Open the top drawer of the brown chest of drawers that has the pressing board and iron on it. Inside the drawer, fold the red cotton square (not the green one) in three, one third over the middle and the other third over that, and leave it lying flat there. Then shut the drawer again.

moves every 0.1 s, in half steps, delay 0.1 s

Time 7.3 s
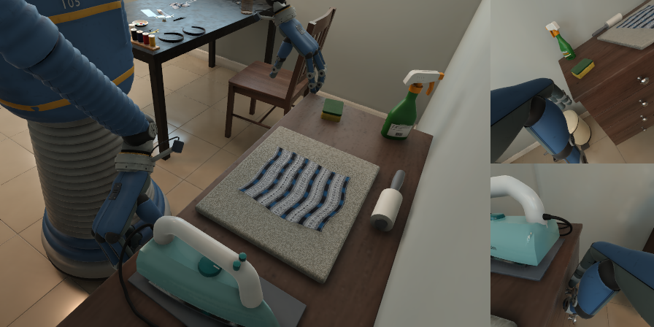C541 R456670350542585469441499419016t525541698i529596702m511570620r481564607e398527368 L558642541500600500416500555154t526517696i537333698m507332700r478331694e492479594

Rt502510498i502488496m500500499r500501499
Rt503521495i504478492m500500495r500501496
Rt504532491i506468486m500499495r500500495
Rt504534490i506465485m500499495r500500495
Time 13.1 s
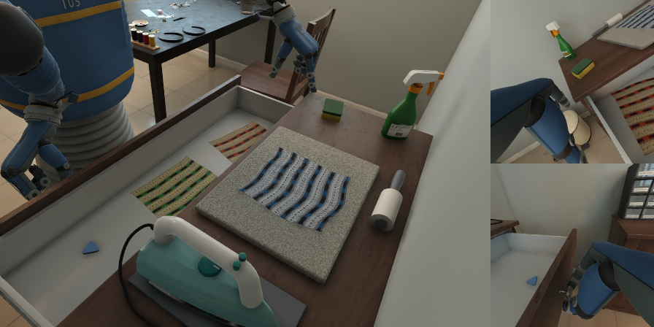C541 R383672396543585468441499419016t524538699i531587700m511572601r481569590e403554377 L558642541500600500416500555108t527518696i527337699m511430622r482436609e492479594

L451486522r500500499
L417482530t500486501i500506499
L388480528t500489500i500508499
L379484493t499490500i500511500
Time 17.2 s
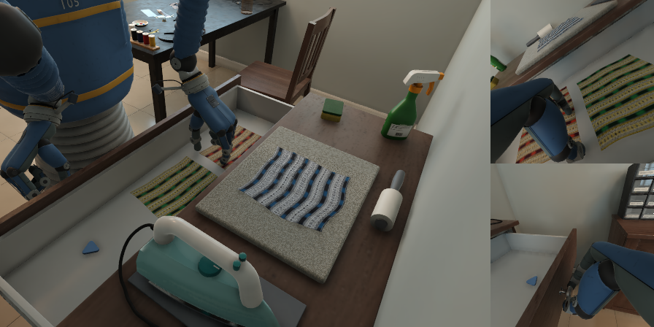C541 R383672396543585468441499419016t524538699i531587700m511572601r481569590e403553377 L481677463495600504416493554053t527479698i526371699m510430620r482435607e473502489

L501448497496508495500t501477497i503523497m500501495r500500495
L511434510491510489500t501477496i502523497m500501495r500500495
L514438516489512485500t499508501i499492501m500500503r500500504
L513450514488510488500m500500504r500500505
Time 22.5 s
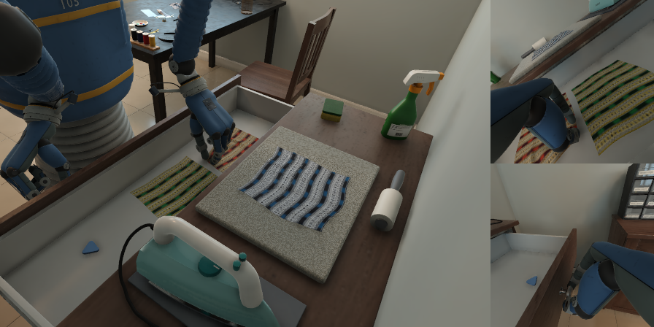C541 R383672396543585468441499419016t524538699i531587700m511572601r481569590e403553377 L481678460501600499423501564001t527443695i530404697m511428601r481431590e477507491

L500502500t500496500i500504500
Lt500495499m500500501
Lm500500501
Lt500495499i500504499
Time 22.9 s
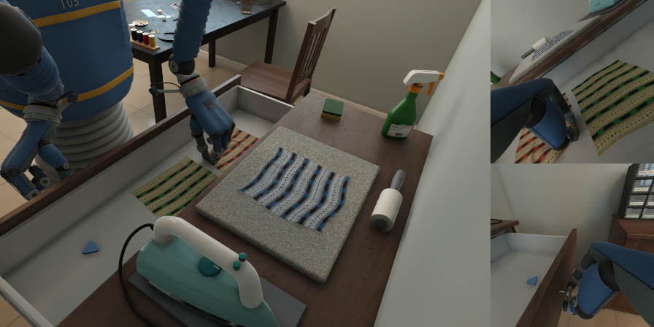C541 R383672396543585468441499419016t524538699i531587700m511572601r481569590e403553377 L481678460501600498423502564000t527441695i530407698m511428601r481431590e477507491

Lt500499500i500501500
Lt500498500i500502500
Lt500497500i500503500
L501502502t500496500
Li500504499
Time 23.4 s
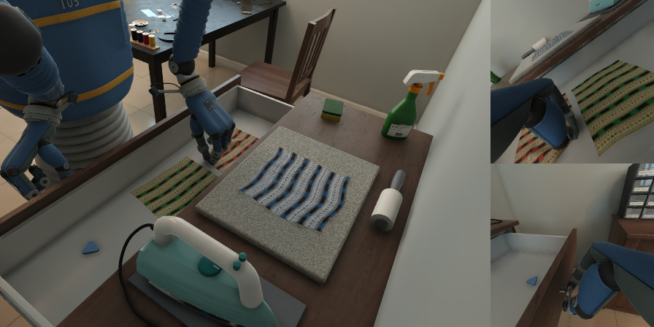C541 R383672396543585468441499419016t524538699i531587700m511572601r481569590e403553377 L481678459501600498423502563000t527438695i530410697m511428601r481431590e476508491

Lt500496499
Li500504499
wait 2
Lt500497500
L501502502
hold
L501502502t500497499i500504499
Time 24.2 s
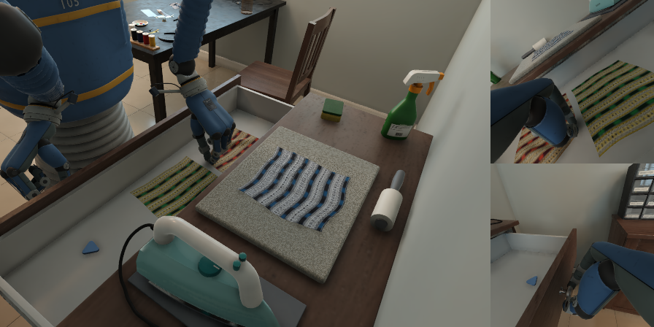C541 R383672396543585468441499419016t524538699i531587700m511572601r481569590e403553377 L481678459501600498423502563000t527434695i530412697m511428601r481431590e477508491

Lt500496499
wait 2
L502492504
L502482505t500495499
L504472509i501505499
L504464509
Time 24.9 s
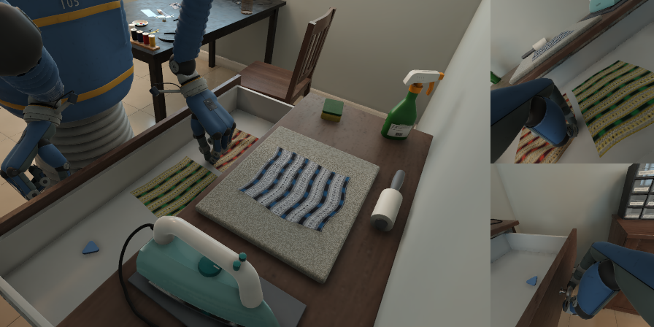C541 R383672396543585468441499419016t524538699i531587700m511572601r481569590e403553377 L482678459501600498423502563000t527434695i530412698m511428601r481431590e477507492

L504462509
L503466507t499504502i499496502m500502519r501505517
L502476505t499502502i499498502
Li499500502
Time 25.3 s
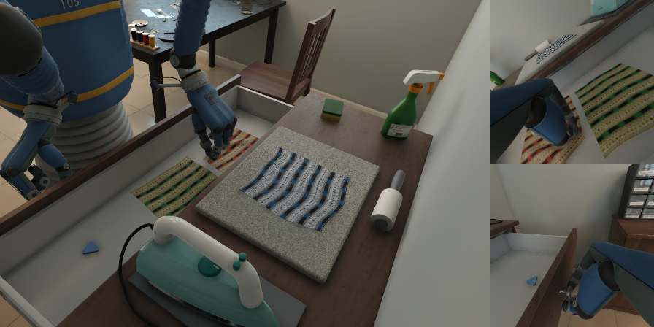C541 R383672396543585468441499419016t524538699i531587700m511572601r481569590e403553377 L483673460502600498423503563000t527435696i531412699m511429605r481433593e476502493

L500492504t500498501i500504501
Lt500496500i501506500
Lt500496500i501507499
Lt500497499i501506498m500500499r500499499
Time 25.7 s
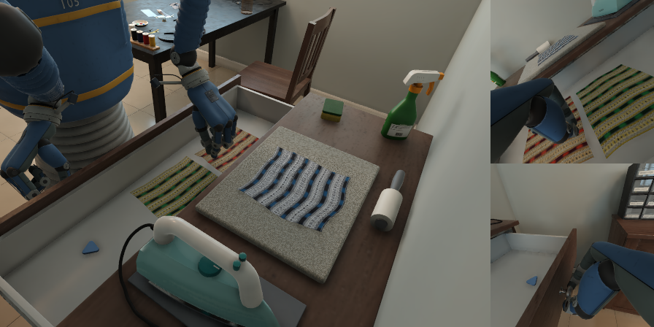C541 R383672396543585468441499419016t524538699i531587700m511572601r481569590e403553377 L483672461502600498423502563000t526436698i530412701m511430620r482436607e476501494

R499496503500500500500 Li500504499m500500498r500499498
Lt500498499i500502499
Lt501496499i501504499
Lm500500498r500500499
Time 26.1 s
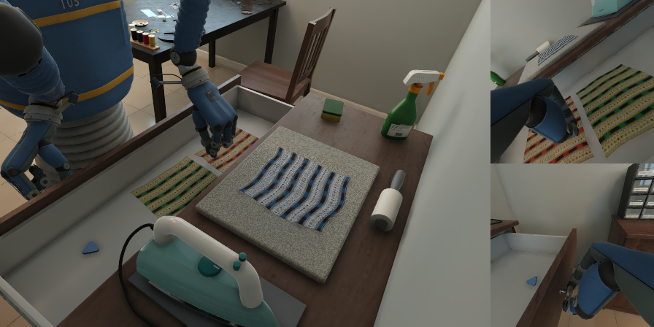C541 R383672396542585468441499419015t524539699i531587700m511572601r481569590e403554377 L483671461502600498423503563000t526436698i530414701m511430618r482435605e476501494

Lm500500498r500500498
Lt500497499m500500498r500500498
Li500503499
hold
Lt500497499
Lm500500499
Lr500500499
Lm500500498
Li501503499r500500498
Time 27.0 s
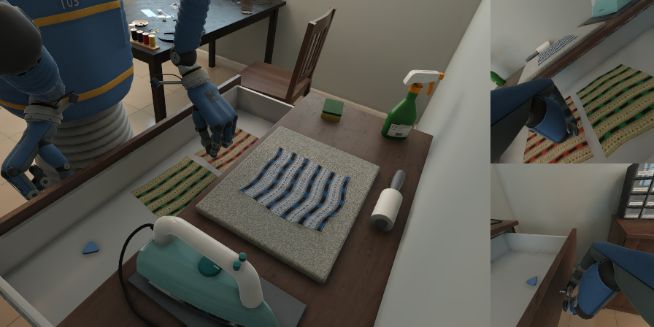C541 R383672396543585468441499420015t524539699i531587700m511572601r481569590e403553377 L483672461502600498423502563000t526436698i530414701m511430614r482435602e476501494

hold
Lm500500499
Lm500500499r500500499
Lt500497499m500500498r500499498
Lm500500498
Lm500500498r500499498
Lt500498499r500500499
L498498501t500510500i499491501m500500502r500501502
L496498502t501521500i497472501m500500506r500501506
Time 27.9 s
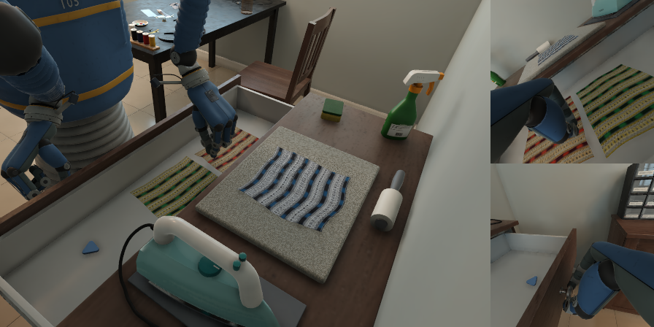C541 R383672396542585468441499420015t524539699i531587700m511572601r481569590e403553377 L483672461502600498423502563000t526436698i531414701m511430611r482434598e476501494

Lt500536500i496468500m500500508r500501508
L495500502t500533500i497465500m500501505
L495500502500502500500i498483498m500500503
L492500501t500508500
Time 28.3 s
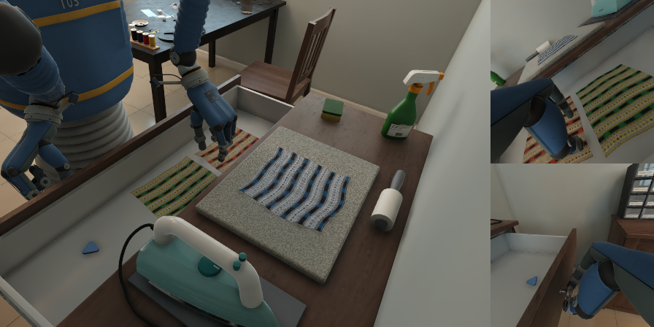C541 R383672396542585468441499420015t524539699i531587700m511572601r481569590e403553377 L482672461502600498423502563043t526472698i527376702m511430619r482435606e476501493

L492500501t500502500
L492500501
Li500501500
L495502502t500499500
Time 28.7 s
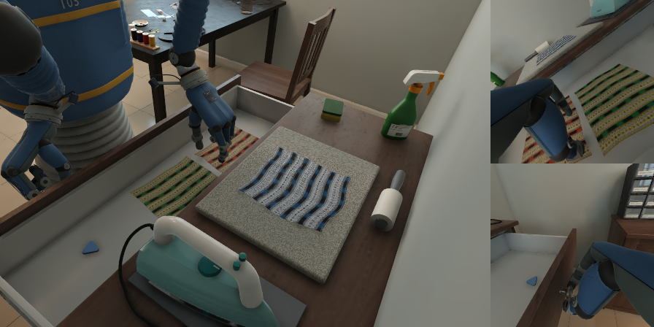C541 R383672396542585468441499420015t524539699i531587700m511572601r481569590e403553377 L481672461502600498423502564049t526476698i526374700m511430619r482435607e476501493

L495502502499502498500
L492502501i500501500
hold
L492500501
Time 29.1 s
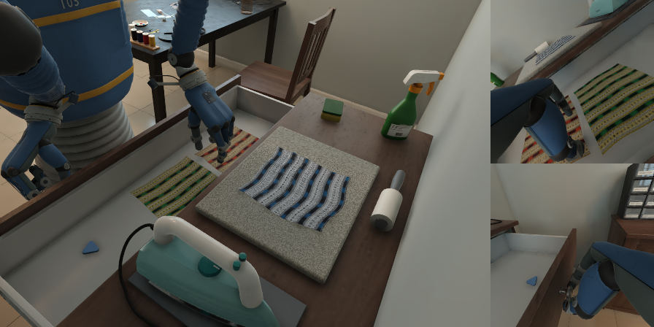C541 R383672396542585468441499420015t524539699i531587700m511572601r481569590e403553377 L481673461502600498424503565047t526476698i526375700m511430619r482435607e476502492

hold
L495500502
L495500502
L495500502
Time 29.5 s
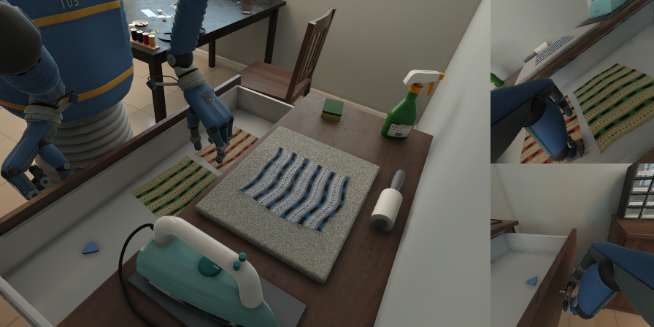C541 R383672396542585468441499420015t524539699i531587700m511572601r481569590e403553377 L480673461502600498424503565047t526476698i526375700m511430619r482435607e475503492

L495500502500502500500
hold
L496498502
L496498502
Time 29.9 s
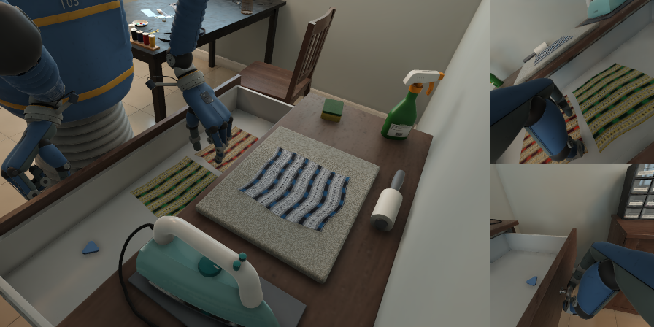C541 R383672396542585468441499420015t524539699i531587700m511572601r481569590e403553377 L479674461502600498424503565047t526476698i526375700m511430619r482435607e475503492

hold
L496502502
L496510502
L498520501
L499528503
L499528503
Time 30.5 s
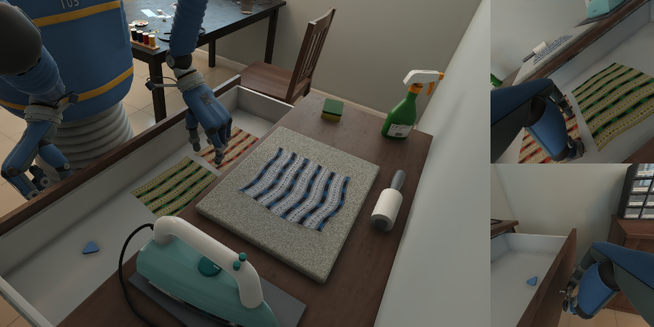C541 R383672396543585468441499420015t524539699i531587700m511572601r481569590e403553377 L479675461502600498424503565047t526476698i526375700m511430619r482435607e475505491

L499520503
hold
hold
hold
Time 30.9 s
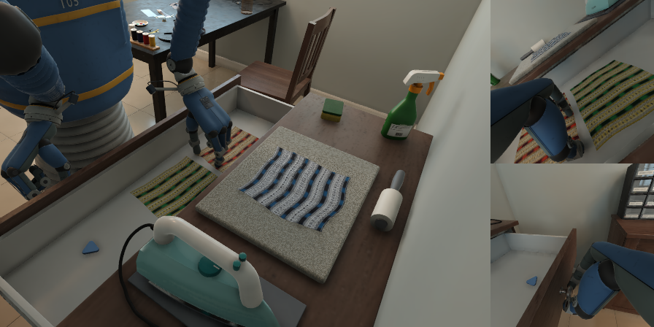C541 R383672396543585468441499420015t524539699i531587700m511572601r481569590e403553377 L479678461501600499424502565047t526476698i526375700m511430619r482435607e476507491

Lt500499500i500501500
Lt501495500i501505500m500500499r500500499
L499506503t501489499i501511499m500500495r500500495
Lt502483498i502516498m500501495
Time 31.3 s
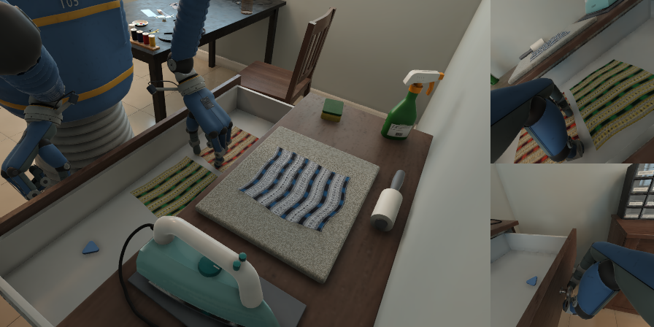C541 R383672396543585468441499420015t524539699i531587700m511572601r481569590e403553377 L479678461501600499424501565046t526475698i526376700m511430619r482435607e476507491

Lt501482498i501514498m500501495r500500495
Lt501485499i501510499m500500495r500500495
L502504499i500504500m500500495
Lt500496501i499501501m500500495r500499496
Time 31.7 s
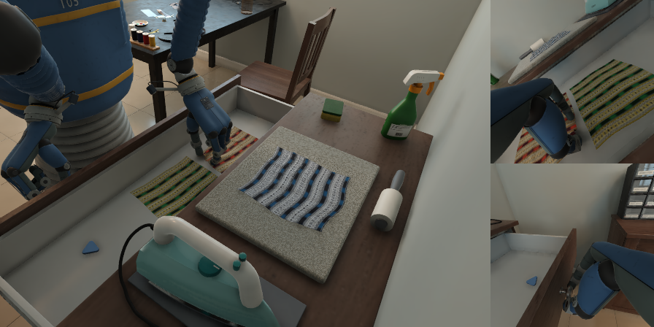C541 R383672396543585468441499420015t524539699i531587700m511572601r481569590e403553377 L479678461501600499424501566023t527461696i528393698m511431613r482435600e476507491

Lt499510502i498489502m500500504r500500508
Lt499512502
Lt500513502m500500506
Lt500512501m499500504
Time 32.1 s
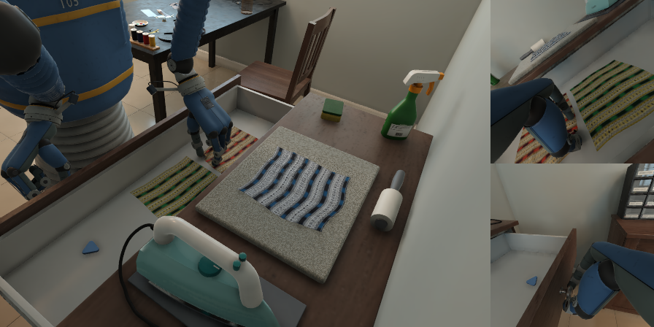C541 R383672396543585468441499420015t524539699i531587700m511572601r481569590e403553377 L479678460501600499424502565027t527462697i527386700m511431613r482435604e476507491

Lt500512501m499500504
R499496503500500500500 L499498503500500500500t499512501m500500504
Lt499511501m500499503
hold
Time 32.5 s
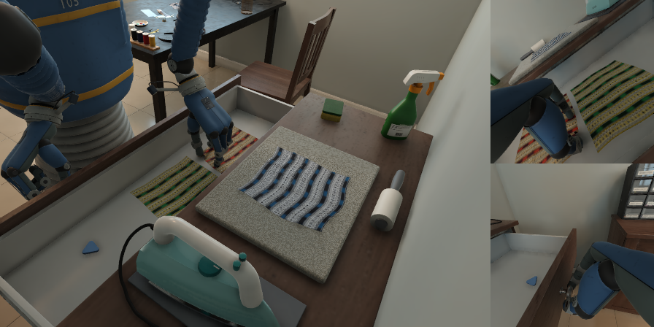C541 R383672396542585468441499420015t524539699i531587700m511572601r481569590e403553377 L480678460501600499424502565034t527467698i527383700m511431618r482435606e476507491

hold
Lt500501501
Li500499499
L494502505498500496500t501499500i500499500
L492506506t501496499i500501500
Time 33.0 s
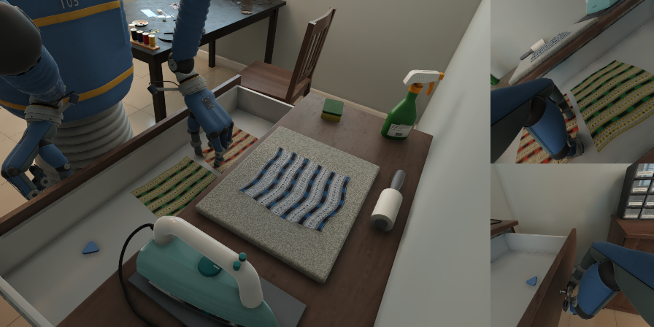C541 R383672396542585468440499420015t524539699i531587700m511572601r481569590e403553377 L480678460501600499424501565042t526474699i527382700m511430620r482435606e476507491

L492508506497500497500t501490499i500505500m500500499r500500499
L495508504497500497500t501486498i501510498m500500495r500500496
Lt502482498i502514498m500501495r500500495
Lt502486498i501509499m500501495r500500495
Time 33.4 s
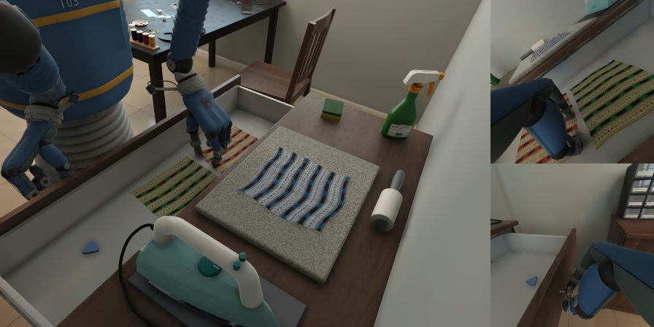C541 R383672396542585468440499420015t524539699i531587700m511572601r481569590e403553377 L479678461501600499424502565031t526467698i528389699m511430616r482435604e476507491

Lt502486498i501509499m500500495r500500495
Lt501492499i500503500m500500495r500499495
Rt507538490i505471488 L500504500t500492499i500505499m500500495r500499496
L500504500t499507502i498492502m500500504r500501509
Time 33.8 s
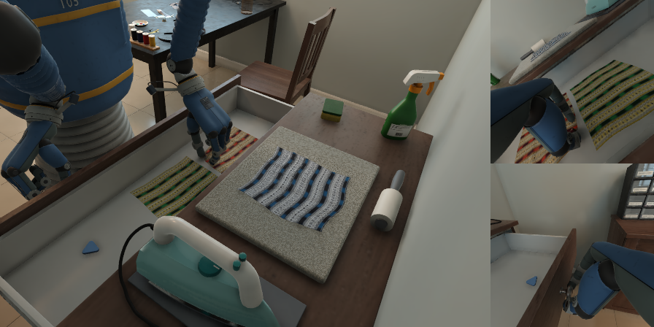C541 R383672396542585468440499420015t524539699i531587700m511572601r481569590e403553377 L479678461502600498424502565014t527454696i529398698m511431610r482434597e476508491

Lt500506502i499494502m500499510r500501510
Rt507534491i505473489 Lt500501501i500499501m500499508r500501506
Rt507537489i506470487 L498506501t500495499i501509498m500499499r500499496
Lt501488498i502514497m500501495r500500495
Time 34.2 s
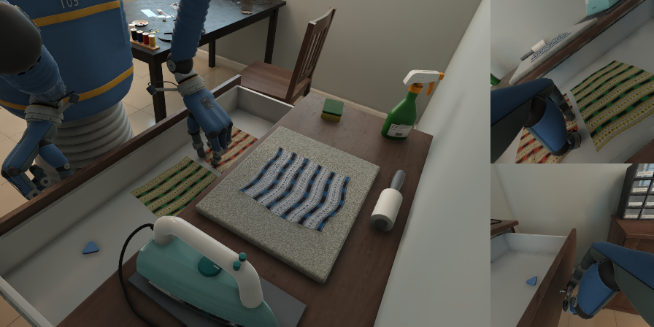C541 R383672396542585468440499420015t525539699i532588700m511572601r481569590e403553377 L479678460502600498424503565017t527456697i528394699m511430617r482435605e476508491

L500506500t501487498i502513497m500500495r500500495
Lm500500495r500500495
Lm500500495
Lt499512503i498487503m499499509r500500508
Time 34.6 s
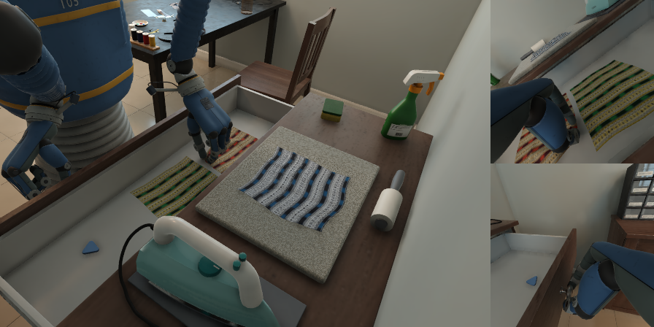C541 R383672396542585467440499420015t524539699i530587700m511572601r481569590e404553377 L479678460502600498424503565000t527444695i530409696m511431610r482435598e476508491

Lt499509503i498489504m499499510
Lt500505502i499495502m500499506r500500505
Lt500499500i501506499m500500495r500500495
L495504504t500492499i501513497m500501495r500500495
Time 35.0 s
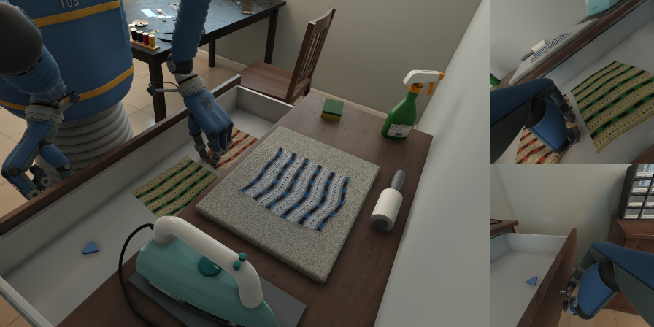C541 R383672396542585467440499420015t524539699i530587700m511572601r481569590e404553377 L480678460502600498424503565006t527446696i529399699m511430617r482435605e476508491

Lt500490498i501513497m500500495r500500495
Lm500500495r500499495
L502502499t501493498i501506498m500500495
Lm500500495r500499496
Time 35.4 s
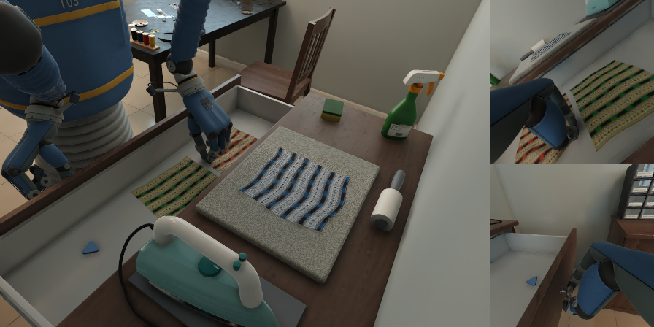C541 R383672396542585467440499420015t524539699i530587700m511572601r481569590e404553378 L479679460502600498424503565000t527437694i531413696m511430610r482435597e476508491

Li500503500m500500495r500499496
Lt500496500i500503500m500500495r500499496
Lm500499496r500499496
L500498500t500495499i500504499r500498497
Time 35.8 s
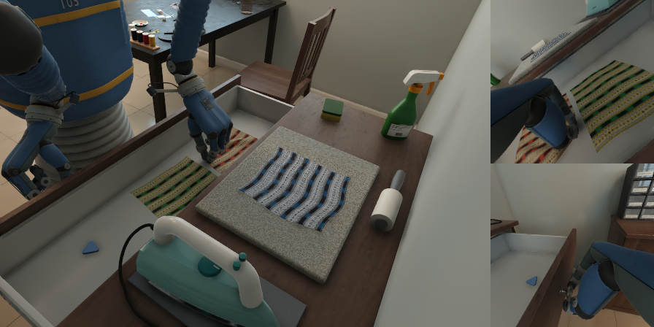C541 R383672396542585467440499420015t524539699i530587700m511572601r481569590e404553377 L479679460502600498424503565000t528436694i531415697m511430604r482433592e476509491

Lt500494499i501506499m500498498
Li501506498
Lt501493498i501506498
L501500502t501492498i501507498
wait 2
L501500502i501508497
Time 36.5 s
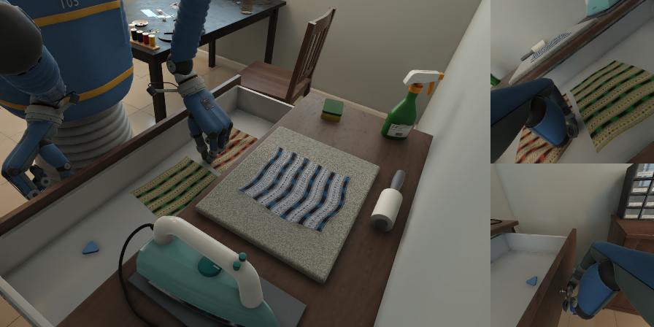C541 R383672396542585467440499420015t524539699i530587700m511572601r481569590e404553377 L480678460502600498424503565000t527435696i531415698m511428601r482432590e476508491

Lt500491497
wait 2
L502484505
L506470508
L507458510
L507454510
L503464507
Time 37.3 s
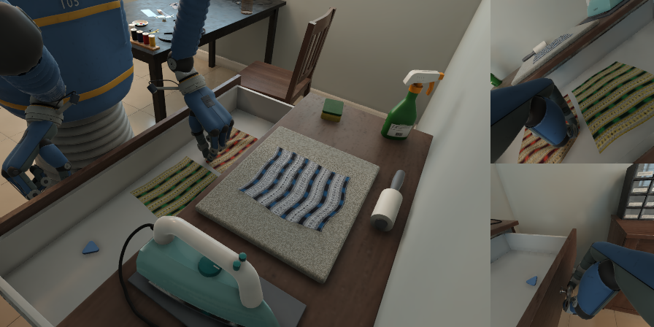C541 R383672396542585467440499420015t524539699i530587700m511572601r481569590e404553377 L480676460503600497424504565000t527435695i531415698m511428601r482432590e476506492

hold
Lt499502503i499497503m500502518r500504517
hold
Lt500501502i500500502
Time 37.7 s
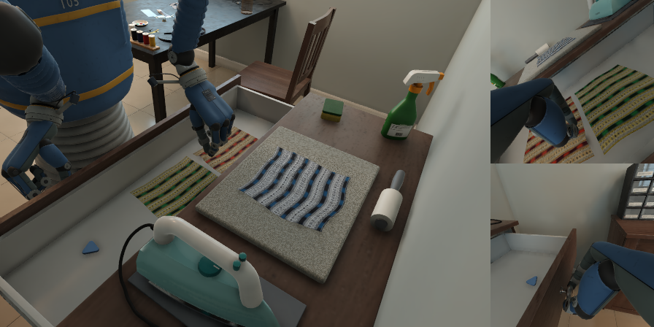C541 R383672396542585467440499420015t524539699i530587700m511572601r481569590e404553378 L481671461503600497424504565000t527436696i530414699m511429605r482433593e476501493

Lt501498499i501503499r500500503
Lt501495498i501506498m499500500r500500499
Lt500505500i499495500
L496498502t501521501i498483500r500499500
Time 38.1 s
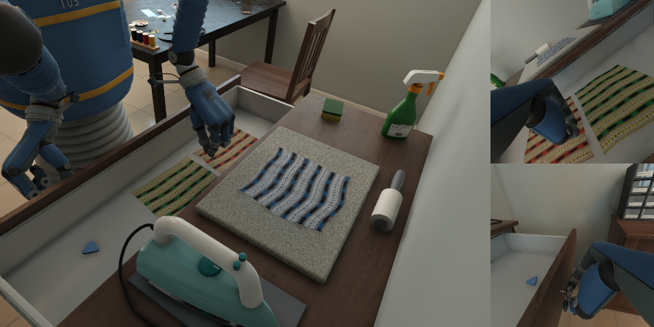C541 R383672396542585467440499420015t524539699i530587700m511572601r481569590e404553378 L481671461503600497424504565000t527436697i531414700m511430619r482436606e476501493

L496500502t501531501i496464500m500500501r500500501
L495500502t500533500i497472500
L495500502500502500500i498478500
L495500502
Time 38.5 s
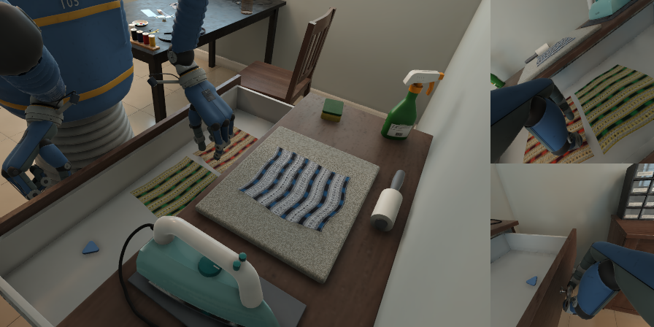C541 R383672396542585467440499420015t524539699i530587700m511572601r481569590e404553378 L481672461503600497424504565032t527465699i527384700m510430620r482436606e476502493

Rt506537490 L494500501
L494500501
L494500501
L492502501
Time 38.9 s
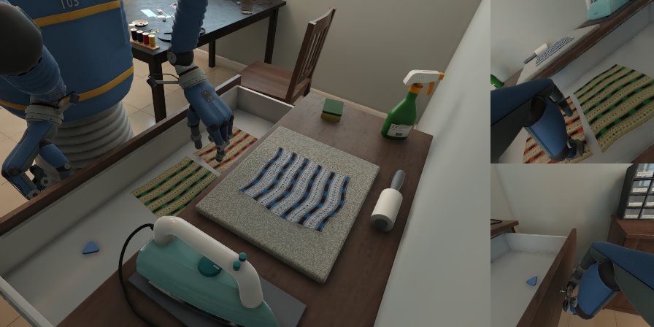C541 R383672396542585467440499420015t524539699i530587700m511572601r481569590e404553377 L480672461503600498425504566046t527475698i527376700m510430620r482436607e476502493

L492502501501502502500
L492502501
L494500501
L495500502
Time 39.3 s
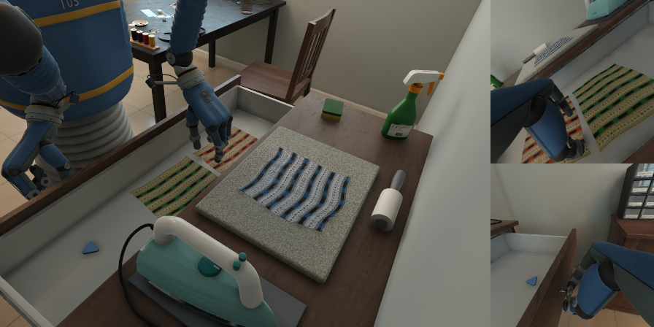C541 R383672396542585467440499420015t524539699i530587700m511572601r481569590e404553377 L479673461502600498425503566046t527475698i527376700m510430620r482436607e476503492

L495500502
L495500502
L495500502
L495500502
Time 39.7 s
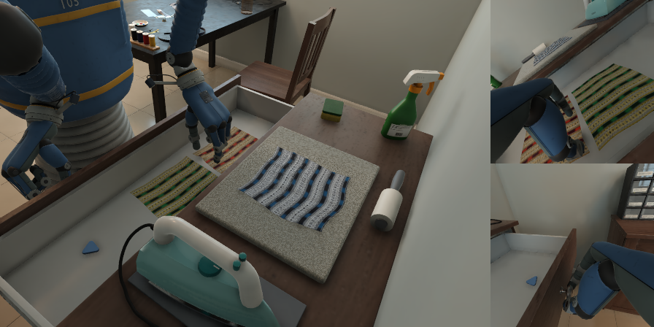C541 R383672396542585467440499420015t524539699i530587700m511572601r481569590e404553377 L478673461502600498426503567046t527475698i527376700m510430620r482436607e475503492

L495500502
hold
L496498502500502500500
L496498502
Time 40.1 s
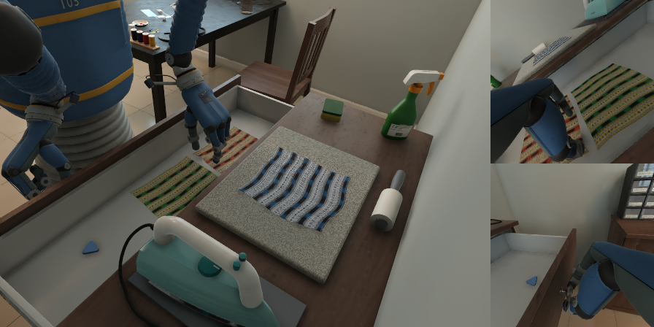C541 R383672396542585467440499420015t524539699i530587700m511572601r481569590e404553377 L478673461502600498426503567046t527475698i527376700m510430620r482436607e475503492

L496498502
L496498502
hold
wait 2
L498508501
